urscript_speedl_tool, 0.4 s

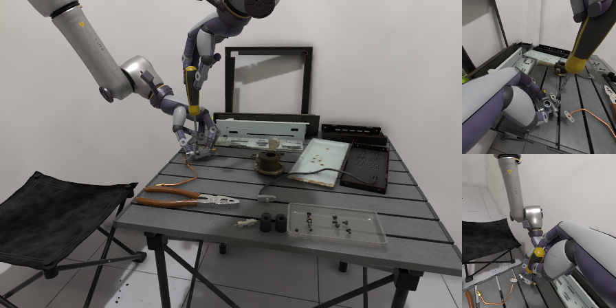R -78 126 664, -27 96 -2, -44 -11 89, 15, tips 13 36 136, 24 70 138, 5 65 137, -11 28 71. L -82 297 710, 19 78 -59, -95 0 -31, 30, tips 17 -29 136, 24 -73 137, 6 -79 137, -11 -28 70. Camera 320, 0 40 91, 100 1 0

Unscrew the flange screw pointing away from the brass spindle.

speedl(in_tool([0.003, -0.003, -0.010, -0.26, -0.02, 0.74]), a=5) # right
rq_move(254) # right
set_thumb([-0.003, -0.003, 0.000]) # right
set_index([0.000, 0.000, 0.000]) # right
set_middle([0.000, 0.001, 0.003]) # right
set_ring([0.000, 0.000, 0.000]) # right
speedl(in_tool([0.000, 0.000, 0.000, 0.00, 0.00, 0.00]), a=5) # left
rq_move(218) # left
set_thumb([0.000, -0.003, 0.000]) # left
set_index([0.000, 0.000, 0.000]) # left
set_middle([0.000, 0.000, 0.000]) # left
set_ring([0.000, 0.000, 0.000]) # left
